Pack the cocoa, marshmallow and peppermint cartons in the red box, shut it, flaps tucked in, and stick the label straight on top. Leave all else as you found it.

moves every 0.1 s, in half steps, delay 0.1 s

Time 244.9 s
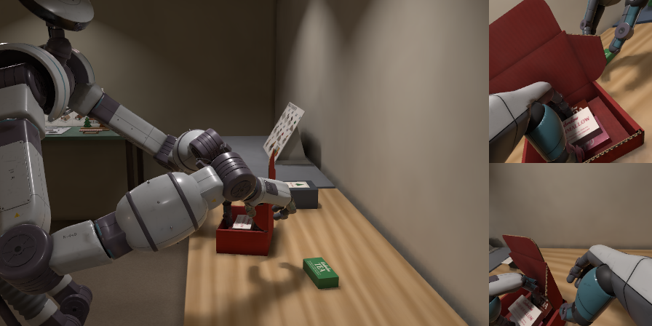C513 R515604551485572568598500521044t521526653i530590654m506590654e395604475 L501627592500600497401500513061t521485654i529403655m506404655e431599701

Lm499498500
hold
Lm500499500
R500502500 Lm500501500
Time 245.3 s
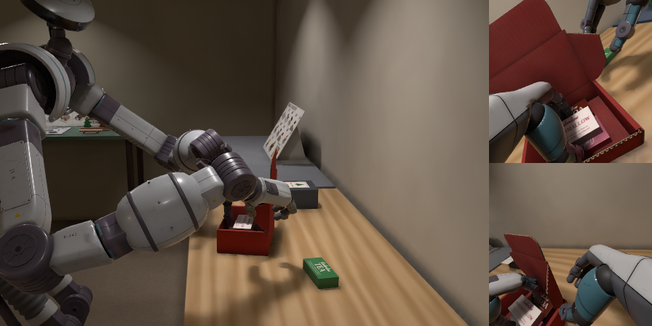C513 R515604551485572568598500521044t521525653i530590654m506590654e395604474 L501627592500600497401500513062t522483653i529401655m505400655e431599701

hold
Lm500501500
hold
hold
R463498484490510499500 L496480500
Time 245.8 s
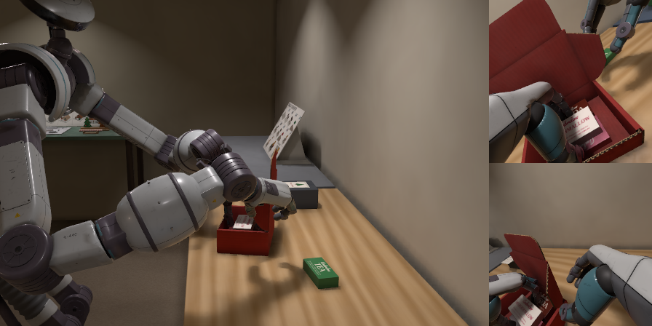C513 R515604551485572568598500521044t521525653i530590654m506590654e395604474 L501627592500600497401500513062t522483653i529401655m506401655e431599701

R427496471478520498500 L492456501
R401492466472528495500e395466439 L483430504498500500500e515474508
R402494478474528497500e406478457 L476426516498500502500e512472517
R415498510480530500500 L477440548492502503500e489482551
